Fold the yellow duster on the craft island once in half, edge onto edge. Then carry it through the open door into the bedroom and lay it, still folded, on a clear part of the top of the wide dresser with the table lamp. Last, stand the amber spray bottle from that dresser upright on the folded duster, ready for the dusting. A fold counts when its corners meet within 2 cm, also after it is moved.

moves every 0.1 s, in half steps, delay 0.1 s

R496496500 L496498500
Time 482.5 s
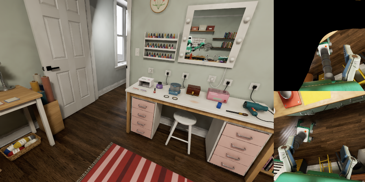C523 R362542000500600500563500422116e360486000 L335545024500600500563500422116e253466023

B500497501
B500491505
R498498499 L498496499 B499481511
B498471517
B498461522
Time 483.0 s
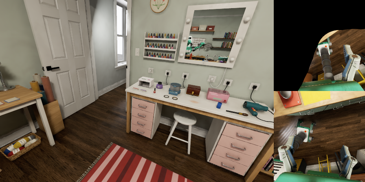C523 R365542000500600499566499425116e367486000 L336545022500600499565500424116e255466017

B499453526
B499446530
B498440534
R502498496 B498436537
B499432540
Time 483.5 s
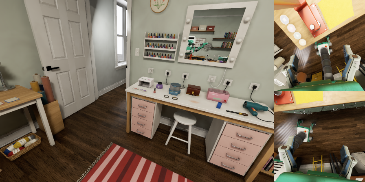C523 R382542000500600500573500432116e393487000 L346545008500600500573500431116e266466000

B499430541
B499428542
B499428541
B499429541
B498432539
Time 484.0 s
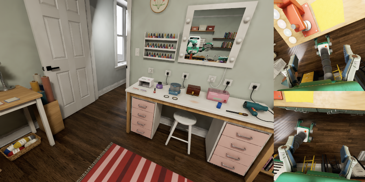C523 R406542000500600500582500443116e429486000 L360545000500600500582500443116e282466000

B498436537
B499442533
B499449529
B499456526
B498464521
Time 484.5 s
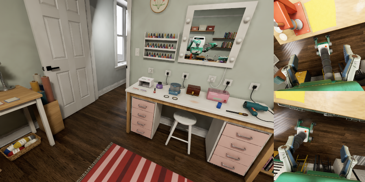C523 R425542000500600500588500453116e457486000 L373545000499600500588501453116e296466000

B499473516
B499483510
B500492504
hold
hold
